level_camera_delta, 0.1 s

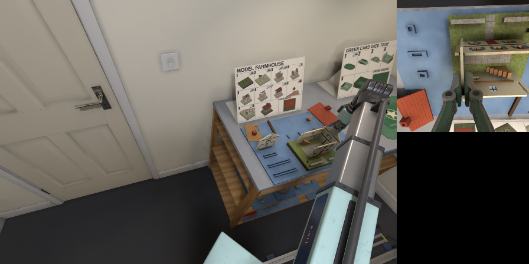R 620 612 506, 0 100 1, -96 0 -29, 3. Base. Camera 1590, 0 77 64, 100 0 0

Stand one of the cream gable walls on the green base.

R500500500500500500524 B500500500
